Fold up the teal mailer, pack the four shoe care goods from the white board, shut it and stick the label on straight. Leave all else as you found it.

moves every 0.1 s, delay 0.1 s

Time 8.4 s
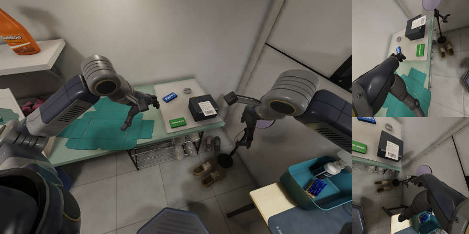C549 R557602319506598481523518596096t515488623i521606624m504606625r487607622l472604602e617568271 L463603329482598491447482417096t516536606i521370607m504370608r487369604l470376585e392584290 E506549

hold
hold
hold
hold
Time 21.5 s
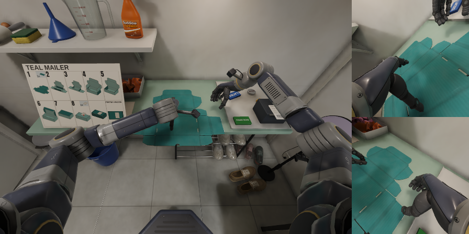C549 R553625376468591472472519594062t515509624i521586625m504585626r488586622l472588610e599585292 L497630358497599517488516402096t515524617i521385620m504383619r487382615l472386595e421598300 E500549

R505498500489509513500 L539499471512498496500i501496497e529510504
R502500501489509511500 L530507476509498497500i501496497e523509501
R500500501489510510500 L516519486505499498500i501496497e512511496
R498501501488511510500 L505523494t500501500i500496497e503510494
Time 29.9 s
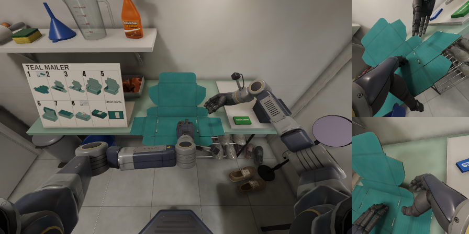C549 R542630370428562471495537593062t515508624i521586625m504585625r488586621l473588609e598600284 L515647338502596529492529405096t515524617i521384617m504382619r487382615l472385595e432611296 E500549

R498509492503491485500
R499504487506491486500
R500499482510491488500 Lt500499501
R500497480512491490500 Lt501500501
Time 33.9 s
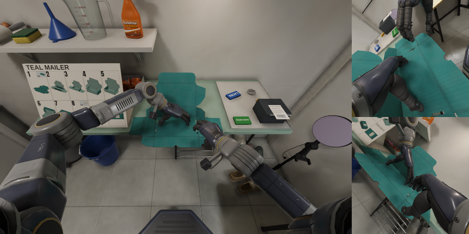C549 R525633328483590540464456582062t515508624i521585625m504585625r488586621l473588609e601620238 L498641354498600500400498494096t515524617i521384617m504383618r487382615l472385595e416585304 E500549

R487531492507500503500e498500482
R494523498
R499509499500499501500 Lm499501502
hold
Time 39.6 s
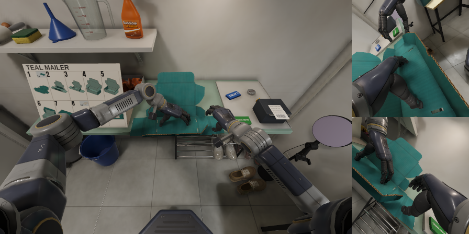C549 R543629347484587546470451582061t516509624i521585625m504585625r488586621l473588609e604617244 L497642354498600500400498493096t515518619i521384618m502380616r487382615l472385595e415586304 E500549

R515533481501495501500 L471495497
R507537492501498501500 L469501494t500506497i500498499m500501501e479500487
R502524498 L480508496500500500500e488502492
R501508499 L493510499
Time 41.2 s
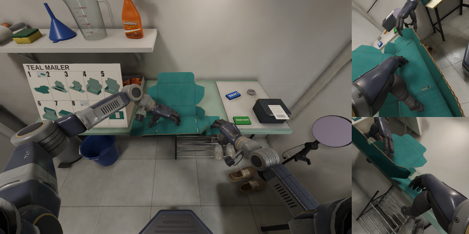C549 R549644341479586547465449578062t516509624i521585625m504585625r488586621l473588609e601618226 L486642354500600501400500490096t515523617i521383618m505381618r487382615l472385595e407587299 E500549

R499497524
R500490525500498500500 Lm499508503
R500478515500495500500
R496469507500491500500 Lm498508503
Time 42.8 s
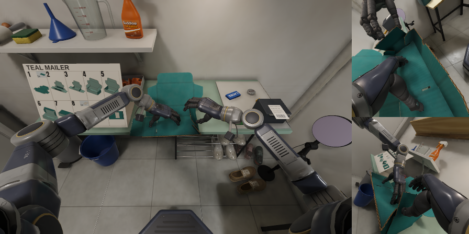C549 R516618349445577533435436540065t513505624i521585625m504585625r488586621l473588609e603613260 L486642354500600501401501490096t515523617i521383618m503383619r487382615l472385595e406587299 E500549

R516496498498502497500t503508500e509493494 Lm502508503
R535495498496505495500t504508500e518486488 Lm502507503
R543499497495508494500t503504500e520485483
R543501493494509492500t502501500e520484480
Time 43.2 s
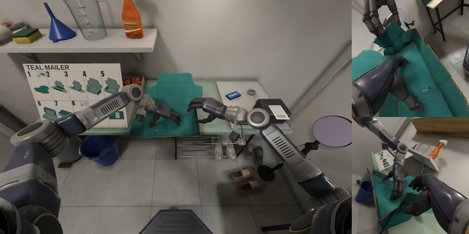C549 R525617348450580533433440544058t515512624i521585625m504585625r488586621l473588609e606611258 L486642354501600501401501490096t515523617i521383618m504384619r487382615l472385595e406587298 E500549

R541499488494509491500t500498500e520481478
R539493484494508492500t499496500e519479478 L499496498m502507503
R537485483495506493500t498496500e518478479 L500479499
R536478487t499497500e512482484 L502468498500496502500m501503501
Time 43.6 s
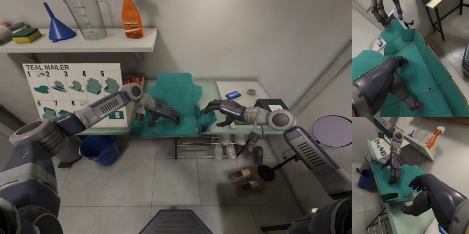C549 R541616343462587532433451556059t516511624i521585625m504585625r488586621l473588609e614604248 L485641354499600501401499490096t515523617i521383618m504386620r487382615l472385595e406586298 E500549

R536473493500499500500e505492489 L502467494501490499500m499495498
R525480497501497502500e500500497 L501474492502487497500m499493497
R510492499e499502501 L501481492503485496500
R501499500e499502502 L501486491503483495500
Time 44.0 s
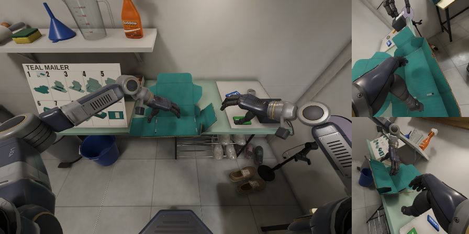C549 R555607340464588531433453557062t515509624i521585625m504585625r488586621l473588609e617600242 L486627352501600502403501475096t515523617i521383618m504385619r487382615l472385595e402580298 E500549

Re499500502 L501487490503483494500
L501487489503484494500
L501486489503484495500
L501487489503484495500
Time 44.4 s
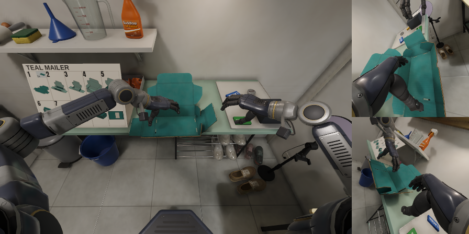C549 R556607340464588530433453557062t515509624i521585625m504585625r488586621l473588609e617600242 L487622348508599508413511452096t515523617i521383618m504383619r487382615l472385595e395577292 E500549

L501488489503484495500
L501490488503483495500
L502493487503483495500e497504495
L503496487504484496500
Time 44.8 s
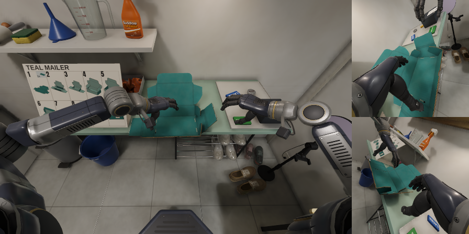C549 R555607340464588530433453557062t515509624i521585625m504585625r488586621l473588609e617600242 L488617343512598515429520433096t515523617i521383618m504383619r487382615l472385595e391577288 E500549

L503498487504484497500
L503500487504483497500
L504502487505483497500
L504505486505483497500
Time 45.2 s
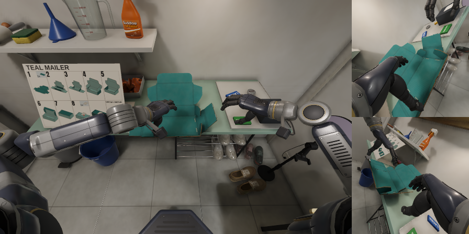C549 R555607340464588530433453557062t515509624i521585625m504585625r488586621l473588609e617600243 L489616338512596525449527419096t515523617i521383618m504383619r487382615l472385595e392584287 E500549

L504507485505483498500e517524507
L504509484505484498500e521522508
L503510484505484498500e524523507
L503511484505483499500e528523509
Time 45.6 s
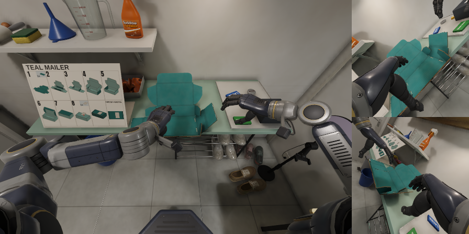C549 R555607340464588530433453557062t515509624i521585625m504585625r488586621l473588609e617600243 L491619332509593534472536411096t515523617i521383618m504383619r487382615l472385595e400595289 E500549

L503510483506483499500
L502510483506483499500
L502510484505484499500
L502508489503489500500
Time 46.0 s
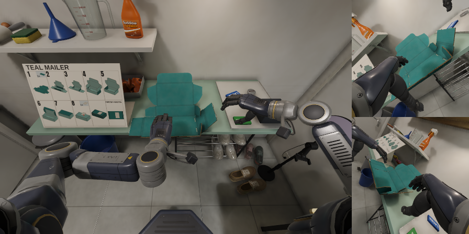C549 R555607340464588530433453557062t515509624i521585625m504585625r488586621l473588609e617600243 L492624326502590544496544410096t515523617i521383618m504383619r487382615l472385595e412605292 E500549

hold
hold
L499499500500500500500
R499499499
L499500499
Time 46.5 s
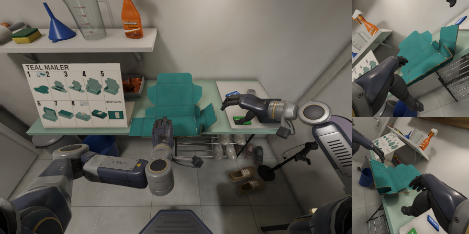C549 R555607340464588530433453557062t515509624i521585625m504585625r488586621l473588609e617600243 L492625324499589545502545411096t515523617i521383618m504383619r487382615l472385595e418609292 E500549

hold
R498499499
hold
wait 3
Le501510491
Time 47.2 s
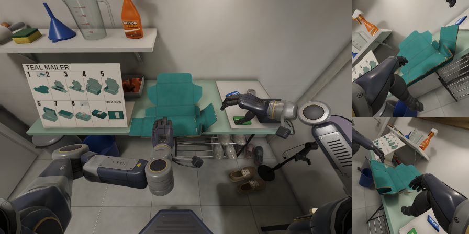C549 R555607340464588530433453557062t515509624i521585625m504585625r488586621l473588609e617600243 L492625324499589545502545411096t515523617i521383618m504383619r487382615l472385595e418609292 E500549

Le502521481
Le503524477
Le504522477
Le504516482
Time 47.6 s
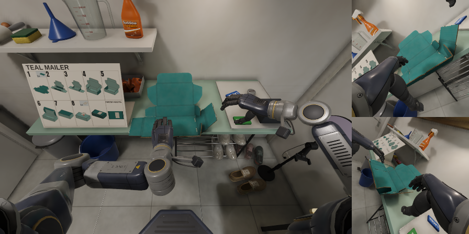C549 R555607340464588530433453557062t515509624i521585625m504585625r488586621l473588609e617600243 L492625324499589545502545411096t515523617i521383618m504383619r487382615l472385595e419616286 E500549

hold
hold
hold
Re505490499
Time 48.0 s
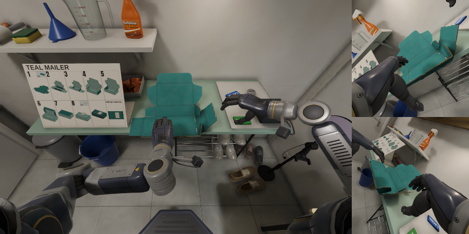C549 R555607340464588530433453557062t515509624i521585625m504585625r488586621l473588609e617600243 L492625324499589545502545411096t515523617i521383618m504383619r487382615l472385595e420620281 E500549

Re511478497
Re513472498
Re512471499
Re511471499
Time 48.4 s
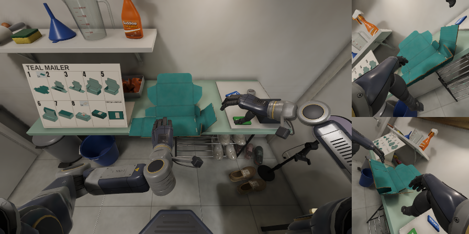C549 R555607340464588530433453557062t515509624i521585625m504585625r488586621l473588609e620592242 L492625324499589545502545411096t515523617i521383618m504383619r487382615l472385595e420620281 E500549

hold
hold
hold
L496509505
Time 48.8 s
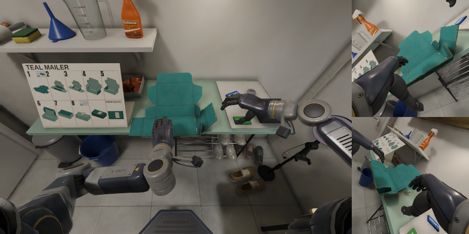C549 R555607340464588530433453557062t515509624i521585625m504585625r488586621l473588609e623585241 L492625324499589545502545411096t515523617i521383618m504383619r487382615l472385595e420620281 E500549

L492518512500501500500
L490522515500502500500
L491522514501503500500
L495514508
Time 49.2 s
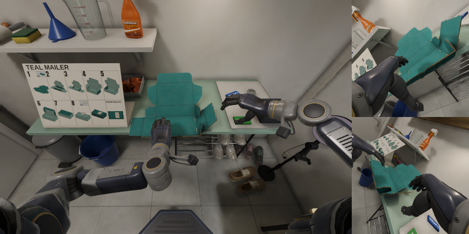C549 R555607340464588530433453557062t515509624i521585625m504585625r488586621l473588609e623585241 L490631329499589545501545411096t515523617i521383618m504383619r487382615l472385595e414619278 E500549

L498504502
hold
hold
Lt500495503i500505503m500504503r500506503l500504504
hold
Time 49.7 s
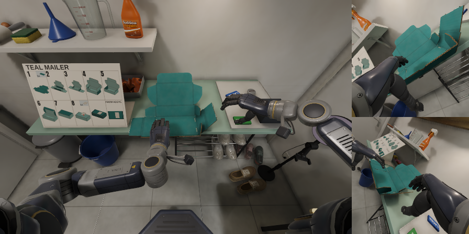C549 R555607340464588530433453557062t515509624i521585625m504585625r488586621l473588609e623585241 L488635331500589546499546411096t515523617i521383618m504383619r487382615l472385595e411618277 E500549

Li500505503m500504503r500505503l500504504
Li500505503m500505503r500504503l500505503
Lm500505503r500503502
Li501505503m500505503r500504503l500508505
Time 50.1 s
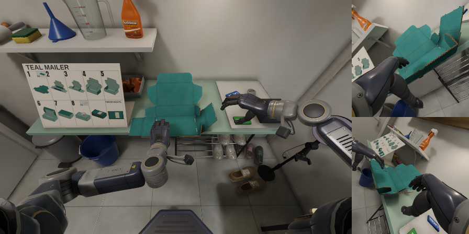C549 R555607340464588530433453557062t515509624i521585625m504585625r488586621l473588609e623585241 L489635331500589546499546411096t515519620i521388621m504387622r487388618l472390598e411618277 E500549

Lt500504498i500505503m500505502r500505502l500505503
Li500505502m500506501r500505501l500505503
Li500505502m500506500r500506501l500504502
Li500505501m500505500r500506500l500504502
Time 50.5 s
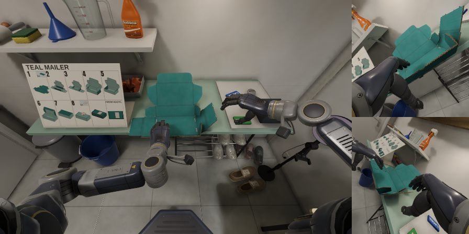C549 R555607340464588530433453557062t515509624i521585625m504585625r488586621l473588609e623585241 L489635331500589546499546411096t515521619i521396625m504395625r488394621l472400605e411618277 E500549

Lm500505500r500506500l500504502
Li500503500m500505500r500505500l500504502
Li500503499m500505500r500505500l500504502
Li500503500m500505500r500505500l500504502
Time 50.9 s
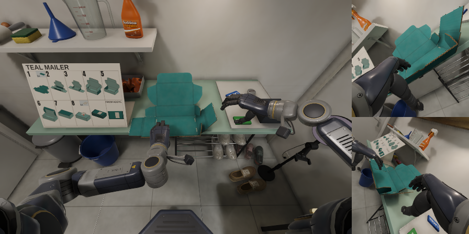C549 R555607340464588530433453557062t515509624i521585625m504585625r488586621l473588609e623585241 L489635331500589546499546411096t515522618i521401626m504400625r488400621l472405607e411618277 E500549

Li500504500m500505500r500505500l500505501
Li500505500m500505500r500505500l500505501
Li500504500m499505500r500505500l500506500
Li500504500m499505500r500505500l500506500
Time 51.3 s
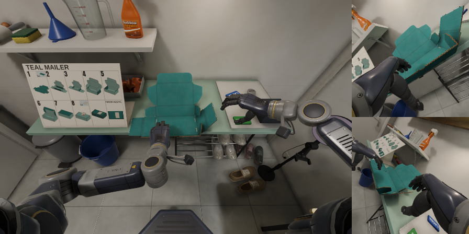C549 R555607340464588530433453557062t515509624i521585625m504585625r488586621l473588609e623585241 L489635331500589546499546411096t515522618i521406626m505407625r488407621l472412609e411618277 E500549

Li500504500m500505500r500505500l500505500
Lm500505500r500505500l500506500
Li500504500m500505500r500505500l500506500
Li500504500m500505500r500505500l500505500
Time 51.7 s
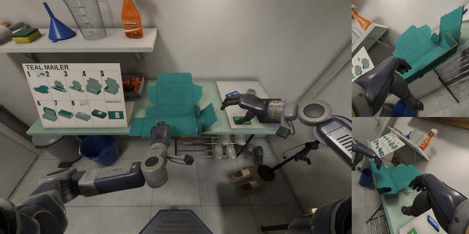C549 R555607340464588530433453557062t515509624i521585625m504585625r488586621l473588609e623585241 L489635331500589546499546411095t515522618i521412626m504413625r488413621l472419609e411618277 E500549

Li500504500m500505500r500505500l500505500
Li500504500m500505500r500505500l500505500
Li500504500m500505500r500505500l500505500
Li500504500m500505500r500505500l500505500
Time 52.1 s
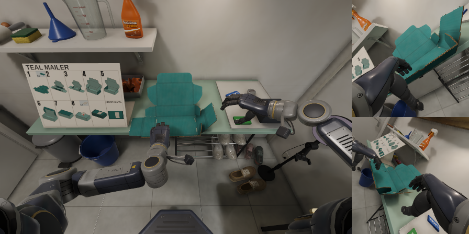C549 R555607340464588530433453557062t515509624i521585625m504585625r488586621l473588609e623585241 L489635331500589546499546411090t515522618i521416626m504419625r488419621l472425609e411618277 E500549

Li500505500m500505500r500505500l500505500
Li500505500m500505500r500505500l500505500
Li500505500m500505500r500505500l500505500
Li500506500m500505500r500505500l500505500
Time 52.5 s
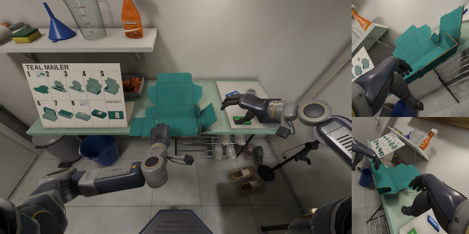C549 R555607340464588530433453557062t515509624i521585625m504585625r488586621l473588609e623585241 L489635331500589546499546411083t515522618i521422626m504426625r488425622l472432609e411618277 E500549

Li500506500m500505500r500505500l501505500
Li500506500m500505500r500505500l501505500
Li500506500m500505500r500505500l500505500
Li500506500m500505500r500505500l500505500
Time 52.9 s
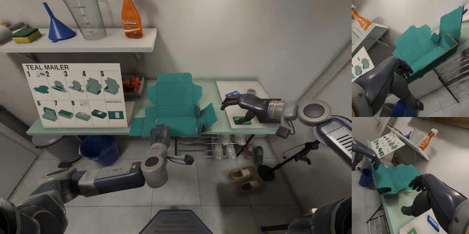C549 R555607340464588530433453557062t515509624i521585625m504585625r488586621l473588609e623585241 L489635331500589546499546411077t515522618i521429626m504432625r488432622l473438609e411618277 E500549

Li500506500m500505500r500505500l500505500
Li501506500m500505500r500505500l500505500
Li501506500m500505500r500505500l500505500
Li500506500m500505500r500505500l500503500
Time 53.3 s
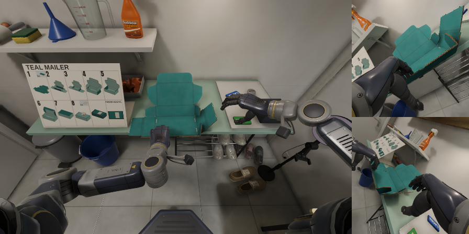C549 R555607340464588530433453557062t515509624i521585625m504585625r488586621l473588609e623585241 L489635331500589546499546411070t515522618i521436626m504438625r488438622l472444609e411618277 E500549

Li500506500m500505500r500505500l501500500
Li500506500m500505500r500505500l500499500
Li500507500m500500499r500505500
Lt500497501i500503498m500501499r500505500
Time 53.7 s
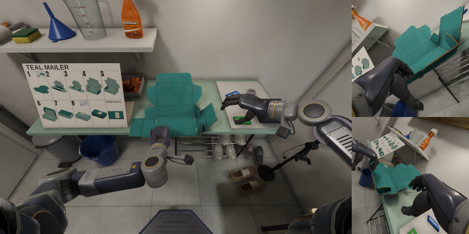C549 R555607340464588530433453557062t515509624i521585625m504585625r488586621l473588609e623585241 L489635331500589546499546411064t515522618i521443626m504443626r488444622l473446609e411618277 E500549

Lt500485505i499508496m500503498l500501500
Lt500472507i499512493m500507497
Lt501464505i499515492m501509496l501502499
Lt501472502i499511494l501502499
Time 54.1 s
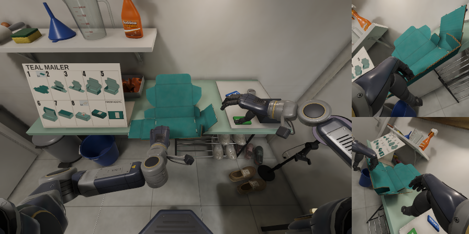C549 R555607340464588530433453557062t515509624i521585625m504585625r488586621l473588609e623585241 L489635331500589546499546411045t515509622i521451623m504447623r488448622l472446609e411618277 E500549

Lt501472501i498513496m501511498r500502500
Lt501474497i498510498m500511499r500505500
Lt502475493m500509499
Lt502476490i499509495
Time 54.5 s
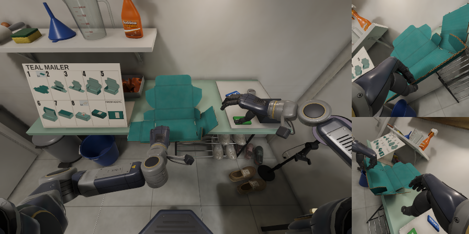C549 R555607340464588530433453557062t515509624i521585625m504585625r488586621l473588609e623585241 L489635331500589546499546411000t516476626i520464619m505459621r488450622l473448608e411618277 E500549

Lt502476490i498511493
Lt502477491
hold
hold
hold
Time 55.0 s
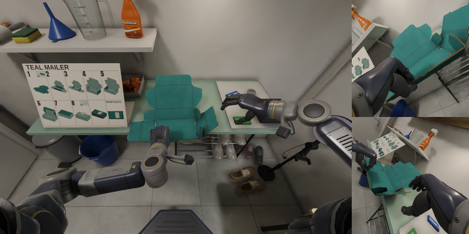C549 R555607340464588530433453557062t515509624i521585625m504585625r488586621l473588609e623585241 L489635331500589546500546411000t516475623i520464620m505462620r488454622l473448608e411618277 E500549

hold
hold
hold
hold
Lt501477493i498512493
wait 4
L500501499i498512492
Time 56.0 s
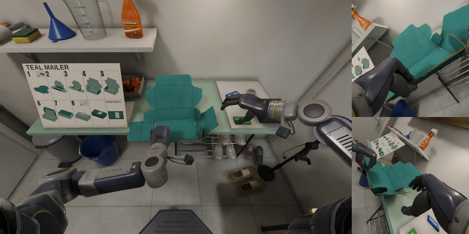C549 R555607340464588530433453557062t515509624i521585625m504585625r488586621l473588609e623585241 L489635331500589546500546411000t516476624i520464620m505462620r488454622l473448608e411618277 E500549

hold
hold
hold
B502499500
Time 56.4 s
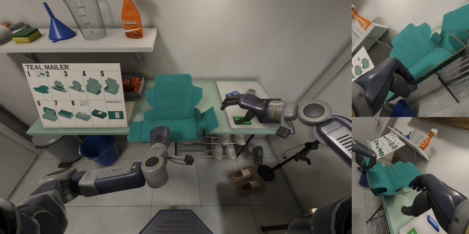C549 R555607340464588530433453557062t515509624i521585625m504585625r488586621l473588609e623585241 L489635331500589546500546411000t516476624i519464620m505462620r488454622l473448608e411618277 E500549

Li498513491m500500501 B509495500
B519490501
L501501502499500500500 B529485501
L501501503 B538481501
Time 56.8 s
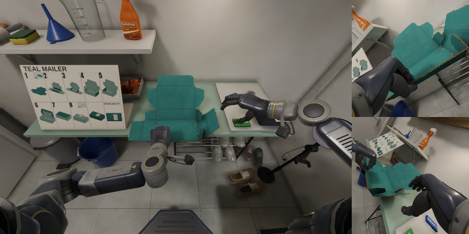C549 R555606340464588531433453557062t515509624i521585625m504585625r488586621l473588609e623585241 L489635332500589546500546411000t516476624i519465619m505462621r488454622l473448608e411618277 E500549

R501501501 Lm500501498 B546477501
B552474501
B555472501
B557471502
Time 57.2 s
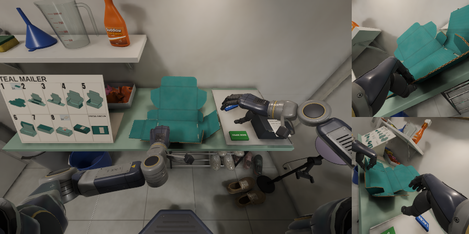C549 R555607340464588531433453557062t515509624i521585625m504585625r488586621l473588609e622585239 L489635331501589545500545411000t515476624i519465619m505462621r488454622l473448608e410618274 E500549

B558470502
Lt504477493i498513491m500502499 B557470501
B554472501
B550475502
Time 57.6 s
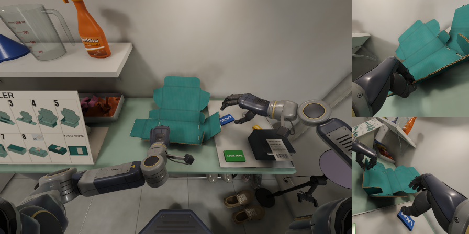C549 R555607340464588530433453557062t515509624i521585625m504585625r488586621l473588609e621585238 L489635331501589545500545411000t515476624i519465619m505461621r488454622l473448608e410618274 E500549

B543479501
Li498514490 B535483501
B526487501
B516491501
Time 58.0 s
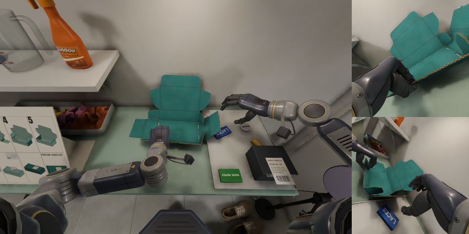C550 R555607339464588530433453557062t515509624i521585625m504585625r488586621l473588609e622585239 L488635330500589545500545411000t515476624i519465619m505462621r488454622l473448608e410618275 E500549

B507496500
hold
hold
Li498515489
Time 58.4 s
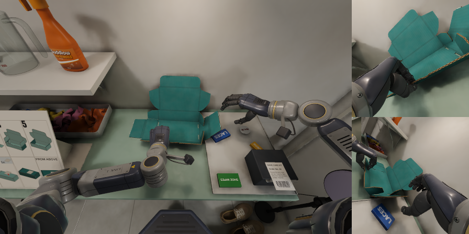C549 R555607339464588530433453557062t515509624i521585625m504585625r488586621l473588609e623585241 L489635331500589545500545411000t516476624i519465619m505462621r488454622l473448608e411618277 E500549

hold
hold
hold
hold
R505506512502497502500t500509500i500491500m500492500r500491500l500490500 L501500502492502501500t502488498i499508495m500501500
